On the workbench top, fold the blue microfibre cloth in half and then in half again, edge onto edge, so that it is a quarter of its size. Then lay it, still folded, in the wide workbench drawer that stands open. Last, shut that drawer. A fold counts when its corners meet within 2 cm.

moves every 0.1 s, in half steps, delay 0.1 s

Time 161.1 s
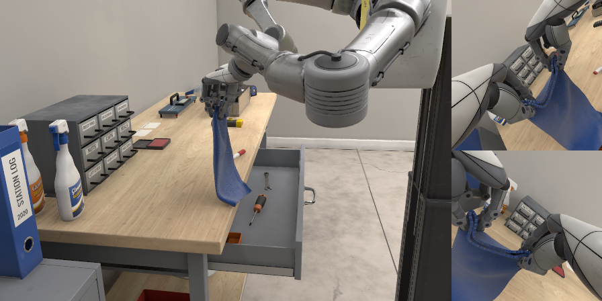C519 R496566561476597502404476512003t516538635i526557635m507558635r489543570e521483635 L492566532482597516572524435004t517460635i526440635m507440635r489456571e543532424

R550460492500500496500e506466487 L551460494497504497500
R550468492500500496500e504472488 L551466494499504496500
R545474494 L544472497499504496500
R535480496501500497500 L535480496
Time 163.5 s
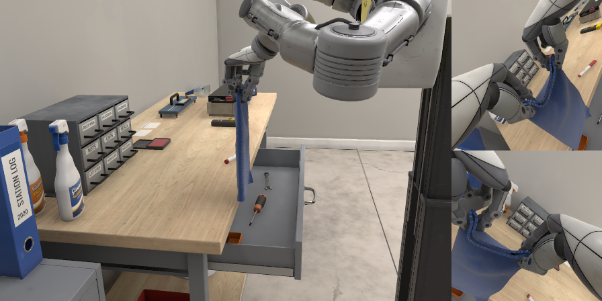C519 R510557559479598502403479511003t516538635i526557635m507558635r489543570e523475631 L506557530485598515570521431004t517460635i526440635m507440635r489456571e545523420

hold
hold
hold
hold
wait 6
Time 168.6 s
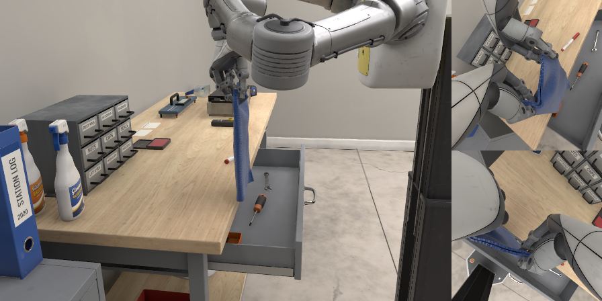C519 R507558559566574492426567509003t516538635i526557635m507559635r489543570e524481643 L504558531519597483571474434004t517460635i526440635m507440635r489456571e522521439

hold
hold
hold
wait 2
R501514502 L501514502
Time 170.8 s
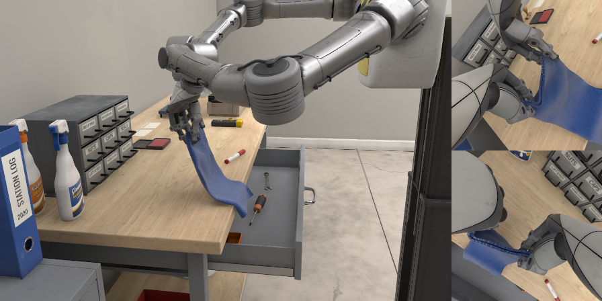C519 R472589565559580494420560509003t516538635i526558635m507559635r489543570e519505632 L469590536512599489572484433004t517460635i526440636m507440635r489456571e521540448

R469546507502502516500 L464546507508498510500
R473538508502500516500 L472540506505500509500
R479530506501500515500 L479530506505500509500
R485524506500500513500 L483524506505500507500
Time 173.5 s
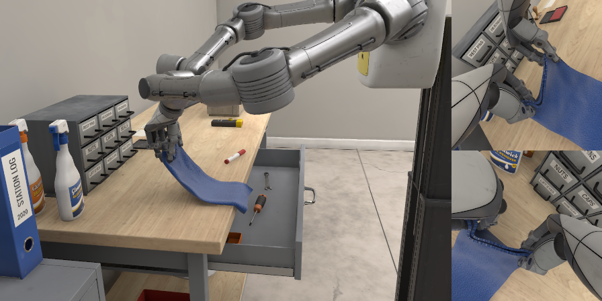C519 R456601568547588495412547510003t517539635i526558636m507559635r489543570e518513625 L453601539505600495573493432004t517460635i526441636m507440635r489456571e516535453

R495498504 L495498504e489486511
R493498505 L493496503e487482511
R495496504499500503500 L494496502e488482509
R507492502501502508500 L507494502501500502500e496486500
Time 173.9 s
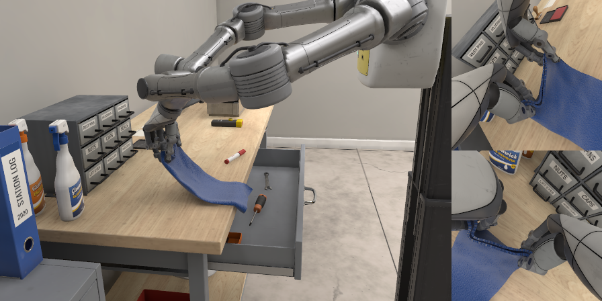C519 R455602568547588495412547510003t517539635i526558636m507559635r489543570e518513624 L451601539505600495573493432004t517460635i526441636m507440635r489456571e514531454

R523488500502502516500 L521488499503500503500
R540484498503500525500 L537486497504500505500
R550484496504498528500 L545486494505500507500
R552486496505500530500e504478533 L545488494507500506500
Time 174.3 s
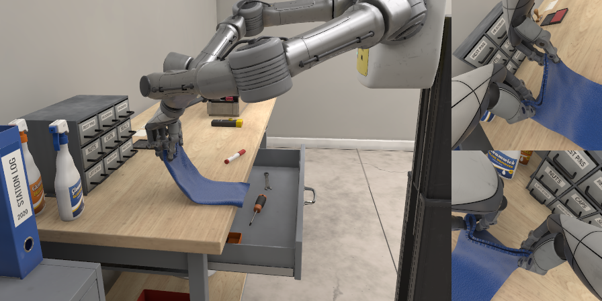C519 R459599568534594496407534511003t517539635i526558636m507559635r489543570e519507633 L456600539503600497574496432004t517460635i526441636m507440635r489456571e516529449

R549490494503500531500e503488526 L542490493507500508500
R545494496503500531500e504498522 L542494493507500508500
R545498496502500529500 L541494495510500509500
R545498496502500529500 L540496494511500511500
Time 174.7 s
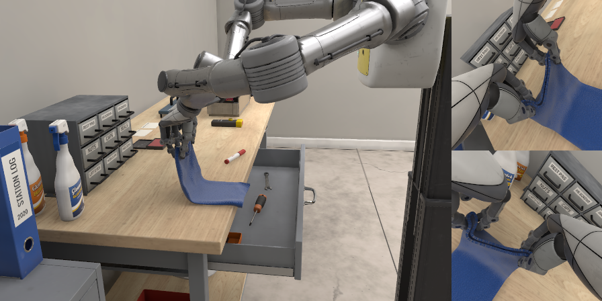C519 R469598566509600499401509512003t517539635i526558636m507559635r489543570e520505639 L465598537495600504574506433004t517460635i526441636m507440635r489456571e522529442

R545500496505500530500 L541498495511502511500
R542502497505498530500 L538502494511502513500
R539508496505498530500e501528497 L538506492514502514500
R539512496503498531500e500534489 L538510492516502515500
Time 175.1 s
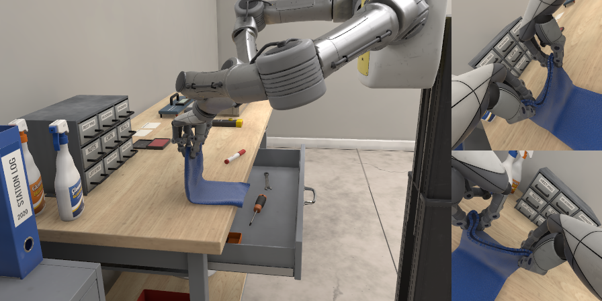C519 R475598565489599501401489511003t517539635i526558636m507559635r489543570e521510640 L471598536487599511572517433004t517460635i526441636m507440635r489456571e529532434

R539516496504498533500 L536512493517502517500
R539516496504498533500 L537514495518504519500
R539520496505496530500 L541518495518504519500
R542524497506496532500e503550473 L542520493520504518500
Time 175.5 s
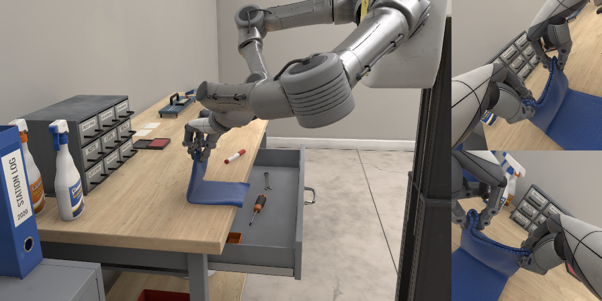C519 R483601564464593503407464508003t517539635i526558636m507559635r489543570e521520637 L479601535474593526566537435004t517460635i526441636m507440635r489456571e541540428

R545528496504498533500e505556466 L544524492520504518500e582568480
R549534494504498533500e512576468 L548532491520504520500e598584487
R551542494504496533500e527602481 L550540490521504522500e607586494
R549546494504496533500e540616492 L550546490521506522500e601576501
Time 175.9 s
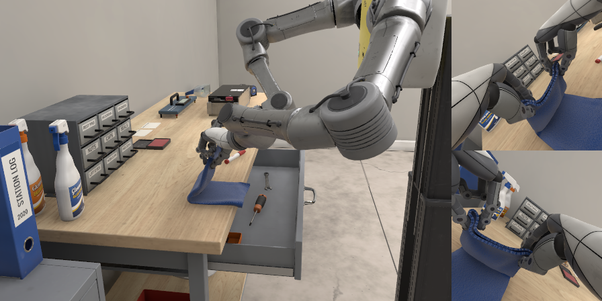C519 R491606563446584503416446506003t517539635i526558636m507559635r489543570e524535632 L487606533464585538559552439004t517460635i526441636m507440635r489456571e561555424

R548550497503498531500e550618496 L546548491520506520500
R544552498502498527500e555610499 L542550493520504518500
R540552498502498523500e558600502 L538552494519504516500e555544516
R532546499502498516500e554582501 L532546494516504513500e533532515
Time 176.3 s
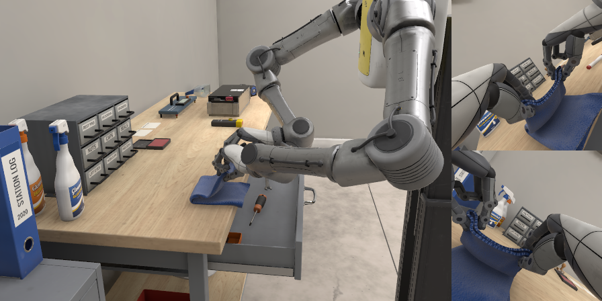C519 R500616561430571502429430503003t517539635i526558636m507559635r489543570e535557632 L496616532455573551548568445004t517460635i526441636m507440635r489456571e577566426

R525540499500500513500e546564502 L524538495512502510500
R519530499500500511500e536546499 L518532497509502507500
R517524500500498506500e527532498 L515524499506502504500
R511514500e515516501 L509512501503500503500
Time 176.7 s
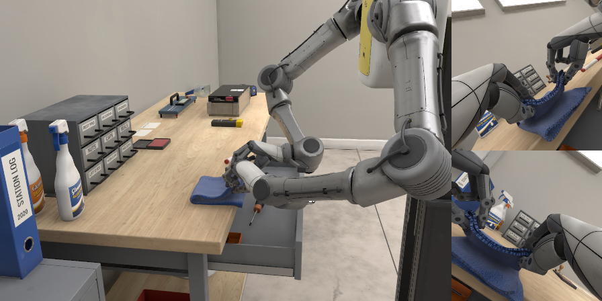C519 R504624561424564502436424502003t517539635i526558636m507559635r489543570e543568632 L500624531451565558542576450004t517460635i526441636m507440635r489456571e581570429

hold
hold
hold
R504502499501500502500 L503504497501500502500
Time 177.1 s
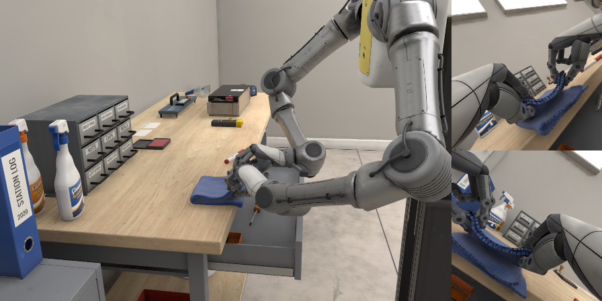C519 R505625561424565502435424502003t517539635i526558636m507559635r489543570e544569633 L500625531450564558542577451004t517460635i526441636m507440635r489456571e582571430

R506508493500500504500e515520494 L506508493503500503500
R509512490500500506500e523528493 L507508491
R512512491e523526493 L505506492503500503500e493498498
R509510495499500503500e520520497 L504504494
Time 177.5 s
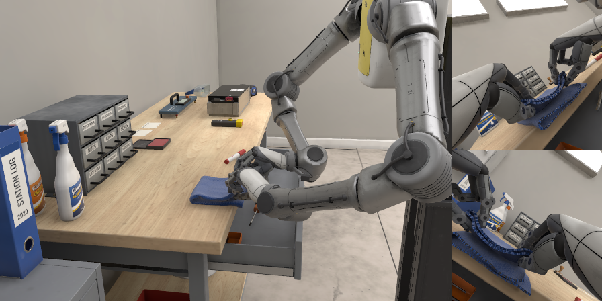C519 R506627559422562502438422502003t517539635i526558636m507559635r489543570e548573631 L501626529449562560540579453004t517460635i526441636m507440635r489456571e583572430

R506506498e515516501
R504502500e509508501 L504502500
hold
L503498501
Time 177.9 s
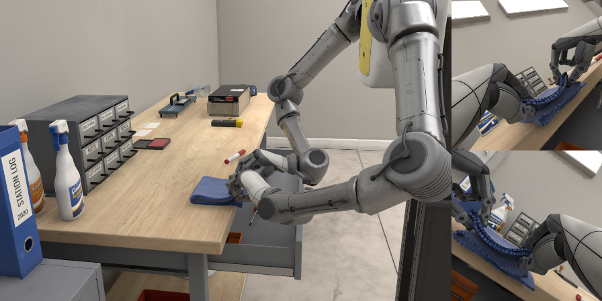C519 R507628558421562502438421502003t517539635i526558636m507559635r489543570e550575632 L501627529449561560540579453004t517460635i526441636m507440635r489456571e583571430

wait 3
Rt500500499i499500500m500501500 L501498504t500500499i500500499m500499500
R501496502t499495500i500507501m500508501r500500501e508508505 L502496506t499506500i500493500m500493501
R501494502t498488499i500515500m500515500e512512508 L502494506t498513500i500485500m500486500r500500501
R499494503t498487500i500515500m500516500r500500501e512510508 L502494506t498514500i500485500m500485500
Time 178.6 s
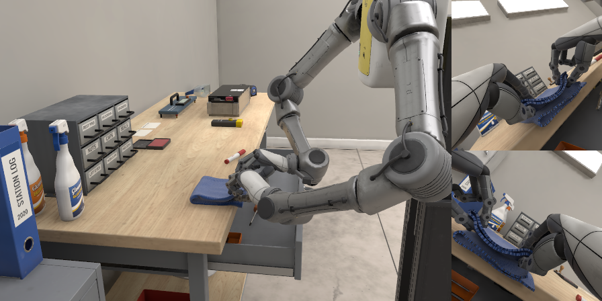C519 R506627558421562502438421502014t516534635i526564636m507566636r489543571e551577633 L501627529449561560540579453015t516465635i526434636m507433636r489456571e582572430

R501494502i500513499r500500501e511508507 L501494504i500489500
R503494501501500502500e513508506 L503492501m500496500
R508494499e513510506 L506492500i500498500
R510494498i500501500e513512506 L510492498t500501500
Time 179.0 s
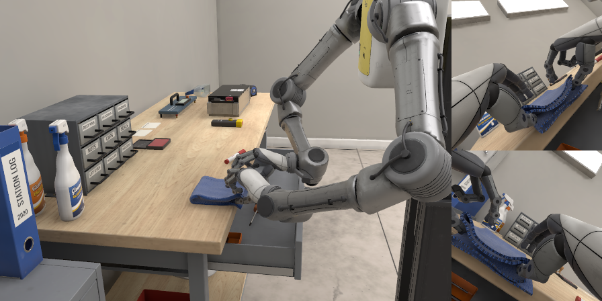C519 R506626558421561503439421502035t514525634i526576635m507577636r489543571e554578634 L501626529449561560540579453035t514474634i526424636m507423635r489456571e583571429

R515492499e515512507 L513494495
R517492500e517512506 L516492492
R522494502500496500500e516508513 L518492491
R524496506500492500500e515506522 L518494491
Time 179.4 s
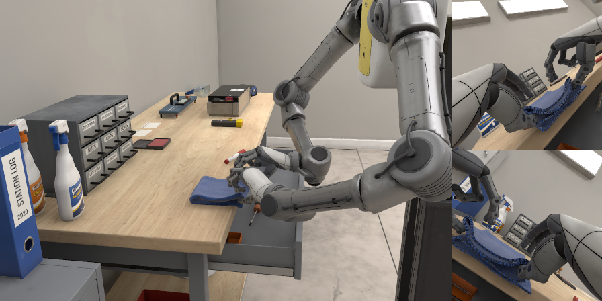C519 R509625558421562502438421502036t514525634i526577635m507577636r489543571e557581636 L504624528449562560540579453035t514475634i526423636m507423635r489456571e585570428

R525498510500488500500e518506532 L520498490
R528502511498486501500e523506538 L522502490
R528504513498484501500e515500535 L524504489
R528504511500486500500 L521502488
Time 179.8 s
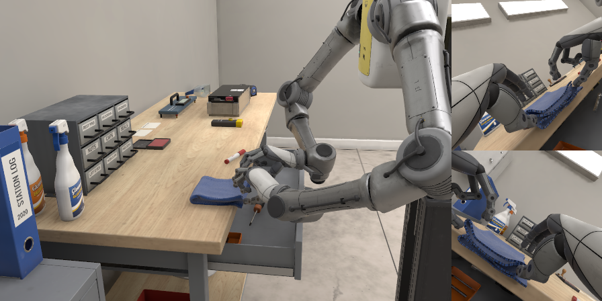C519 R514625559421562495438421496036t514525634i526577635m507577636r489543571e561582643 L508625525449561560540579453036t514475634i526423636m507423635r489456571e589568426

R517500506500490500500 L512500493
R508500504 L506500498
hold
hold
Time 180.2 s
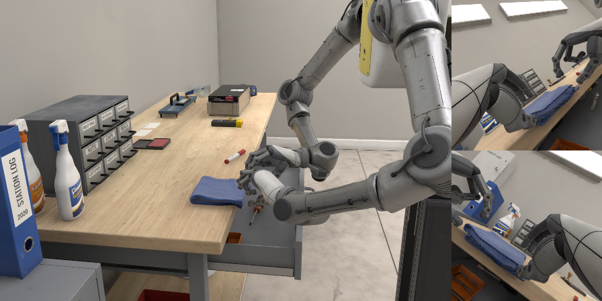C519 R517626560422562491439421493036t514525634i526577635m507577636r489543571e561581646 L510625524449561560540579453036t514475634i526423636m507423635r489456571e590568425

R501498508500490500500t500499500i500501500m500501500
R500498517501478502500t499496500i500504500m500504500
R498496524499470503500
R496498525498466501500
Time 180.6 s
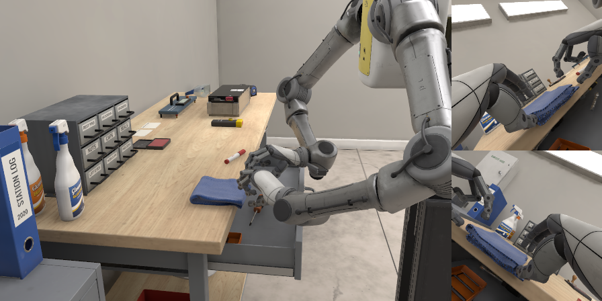C519 R517626562423561483440421486040t514523634i526579635m507579636r489543571e558576652 L510625524449561560540579453036t514475634i526423636m507423635r489456571e590568425

R496498525500462500500e459436545
R496498523500462500500
R491498521499462498500e470440539
R487500518499462498500e480448539
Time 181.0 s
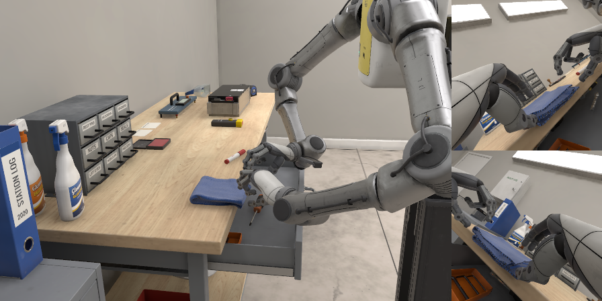C519 R516626565430561463446421472043t514521634i526581635m507581636r489543571e551564661 L510625524449561560540579453036t514475634i526423636m507423635r489456571e590568425

R486498514500462500500e482452532
R482500509500462500500e480456520
R479506501500464500500
R477512496499468498500
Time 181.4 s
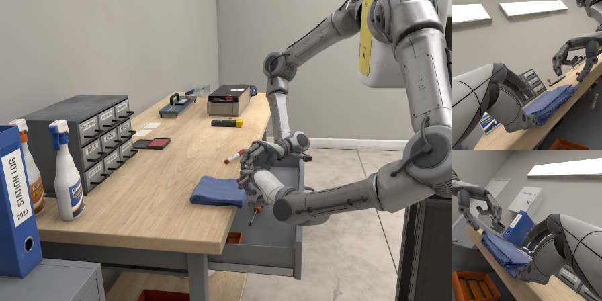C519 R513626567442561446456421458043t514521634i526581635m507581636r489543571e547555665 L510625524449561560540579453036t514475634i526423636m507423635r489456571e590568425

R482514487501478497500
R487514481
R495510481
R500502483
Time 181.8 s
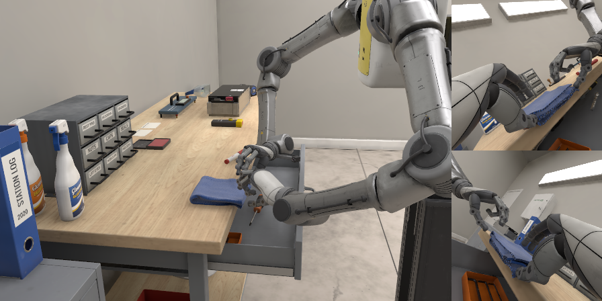C519 R509630563450562439460421453043t514521634i526581635m507581636r489543571e543554660 L510625524449561560540579453036t514475634i526423636m507423635r489456571e590568425

R500498483
R498496484
R498496484
R498494484
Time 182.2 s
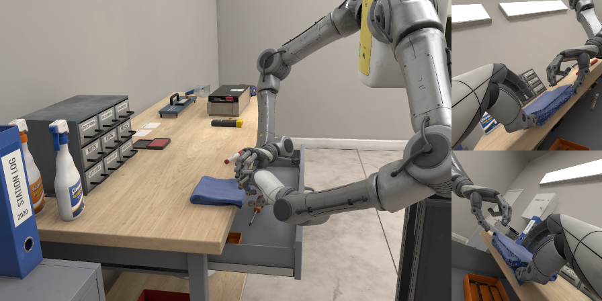C519 R509630560450562439460421452043t514521634i526581635m507581636r489543571e542555658 L510625524449561560540579453036t514475634i526423636m507423635r489456571e590568425

R501494485
R502494489
R502496495
hold
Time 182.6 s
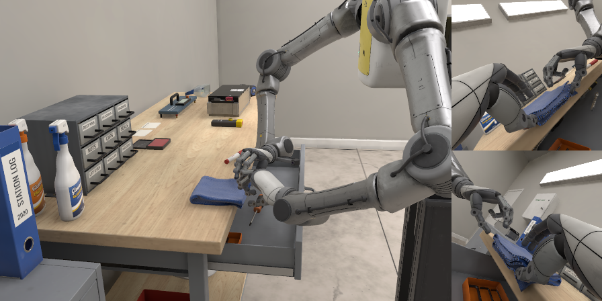C519 R508629556450562440460422452043t514521634i526581635m507581636r489543571e542555657 L510625524449561560540579453036t514475634i526423636m507423635r489456571e590568425

hold
R503498503t501506500i500497500m500496500
Rt501509500i500493500m500492500
R506496504t502512500i500490500m500489500
R506496504t502511500i500489500m500489500
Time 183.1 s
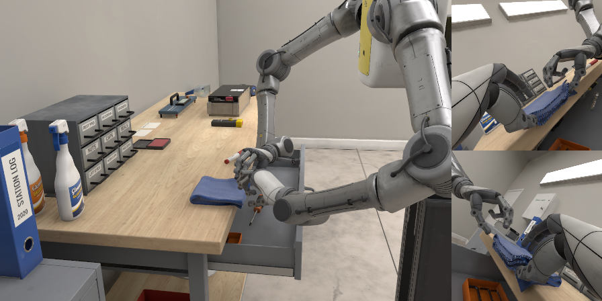C519 R509628557450562440460421452029t515529635i526575635m507573636r489543571e542555657 L510625524449561560540579453036t514475634i526423636m507423635r489456571e590568425

R506496504t502510500i500489500
R504496505t501504500i500495500m500494500
R504496505t501503500i500495500m500495500
R506496504t500503499i500498500m500497499
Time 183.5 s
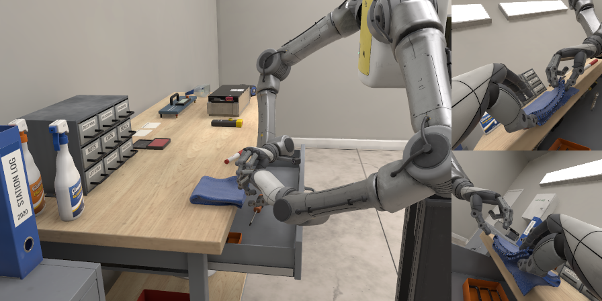C519 R509628557450562440460422452012t516537635i526565635m507565636r489543571e542555658 L510625524449561560540579453036t514475634i526423636m507423635r489456571e590568425

R506496504t501509498i499496499m500496498r500500497
R506496504t501512496i499494498m499494497
R504498505t501510497i499495498m499495498r500500497
R504502505t500507498i499496499r500500497
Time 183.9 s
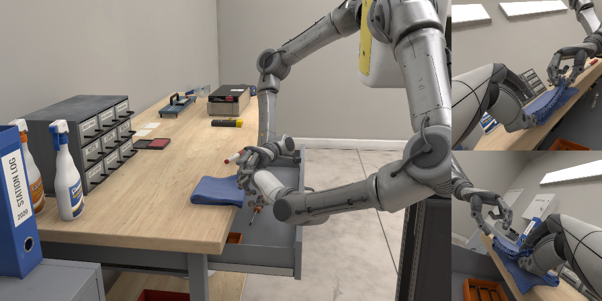C519 R510628558450562440460421452005t517541634i525562635m506562635r489543569e542554659 L510625524449561560540579453036t514475634i526423636m507423635r489456571e590568425

Rt500506498i499497499m500497499r500500497
Rt500506498r500500497
Rt500505498i500498499r500500497
Rt500504499m500498500r500501497
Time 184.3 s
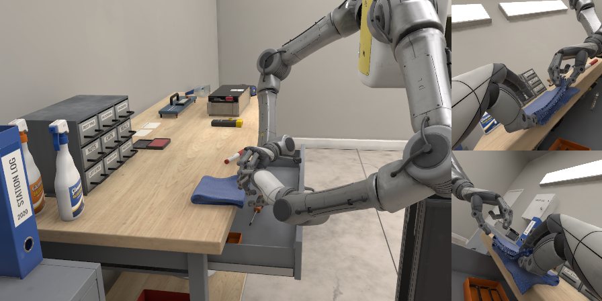C519 R510628558450562440460421452005t517541634i525562635m507562635r489544565e543555659 L510625524449561560540579453036t514475634i526423636m507423635r489456571e590568425

hold
Rt500504499m500498499r500502499
Rt500504499i500498500
Rt500503499i500499500r500500501
Rm500499500
Rt500502500r500499502
R503498503r500500502
R504500505t500502500r500500502
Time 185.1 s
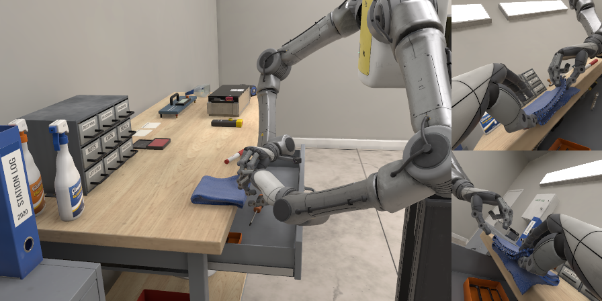C519 R510628558450562440460421452006t517540634i526563635m507562635r489545564e543554659 L510625524449561560540579453036t514475634i526423636m507423635r489456571e590568425

R503500507r500500502
R504500511t500501500r500499502
R503500514i500499500r500499502
R505502513r500499502
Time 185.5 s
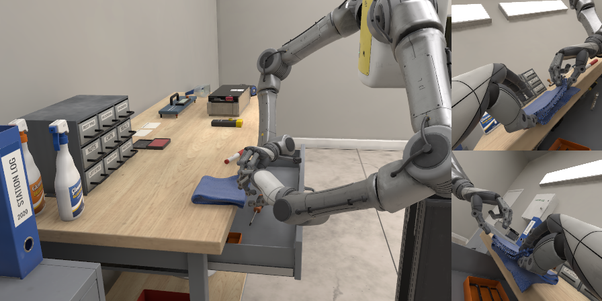C519 R510628560450562440460422452007t517539635i526563635m507562636r489544567e543554660 L510625524449561560540579453036t514475634i526423636m507423635r489456571e590568425

R504500511r500500502
R503500509
Rr500500501
R501500504r500500501
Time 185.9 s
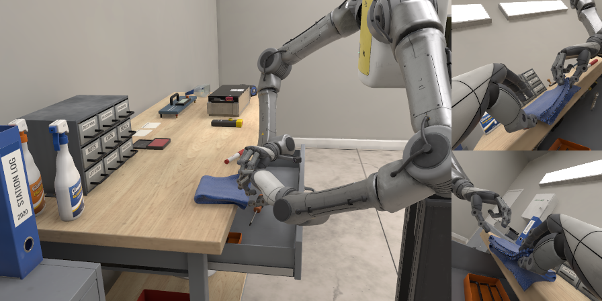C519 R510629562450562440460422452007t517539635i526563635m507562636r489544569e543554661 L510625524449561560540579453036t514475634i526423636m507423635r489456571e590568425

hold
hold
L503500503
L508504510t499503500i500497500m500497500
L513508519t499507500i500493500m500493500
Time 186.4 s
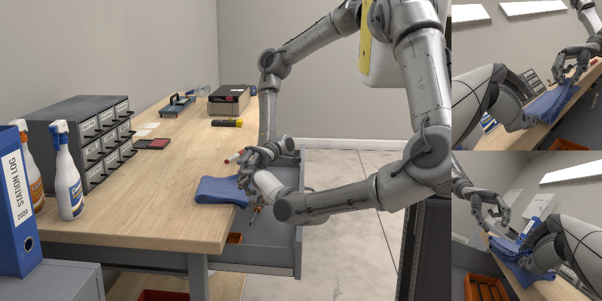C519 R510629562450562440460422452007t517539635i526563635m507562636r489544570e543554661 L510626525449561560540579453036t514475634i526423636m507423635r489456571e590568426

L518514525500498500500t498510500i500490500m500490500
L520520531500496500500t498511500i500489500m500489500
L513522536500496500500t499509500i500491500m500491500
L505522537500496500500
